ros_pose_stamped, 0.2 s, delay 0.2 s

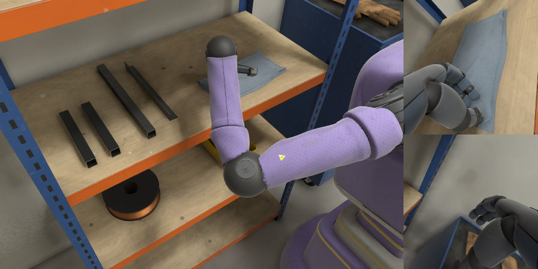R 583 -143 1241, 0 0 -100, 99 -14 0, 83, tips 17 -11 104, 26 92 107, 7 92 107. L 479 369 965, -8 7 -99, -76 64 10, 12, tips 17 -26 105, 26 -54 106, 7 -54 106. Camera -102 840 1596, 56 -38 -74, -55 -83 0
right_pose: {position: {x: 0.5831, y: -0.1434, z: 1.2410}, orientation: {x: -0.757, y: -0.654, z: -0.003, w: 0.001}}
right_gripper: {position: 0.0826}
right_thumb: {thumb_x: 0.0167, thumb_y: -0.0108, thumb_z: 0.1042}
right_index: {index_x: 0.0263, index_y: 0.0918, index_z: 0.1066}
right_middle: {middle_x: 0.0072, middle_y: 0.0918, middle_z: 0.1066}
left_pose: {position: {x: 0.4789, y: 0.3686, z: 0.9652}, orientation: {x: 0.419, y: -0.906, z: -0.048, w: 0.020}}
left_gripper: {position: 0.0121}
left_thumb: {thumb_x: 0.0169, thumb_y: -0.0262, thumb_z: 0.1054}
left_index: {index_x: 0.0263, index_y: -0.0539, index_z: 0.1061}
left_middle: {middle_x: 0.0072, middle_y: -0.0539, middle_z: 0.1061}

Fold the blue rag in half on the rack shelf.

right_pose: {position: {x: 0.5831, y: -0.1435, z: 1.2409}, orientation: {x: -0.757, y: -0.654, z: -0.003, w: 0.001}}
left_pose: {position: {x: 0.4790, y: 0.3686, z: 0.9619}, orientation: {x: 0.419, y: -0.906, z: -0.047, w: 0.020}}
left_gripper: {position: 0.0158}
left_thumb: {thumb_x: 0.0169, thumb_y: -0.0246, thumb_z: 0.1054}
left_index: {index_x: 0.0263, index_y: -0.0575, index_z: 0.1069}
left_middle: {middle_x: 0.0072, middle_y: -0.0575, middle_z: 0.1069}
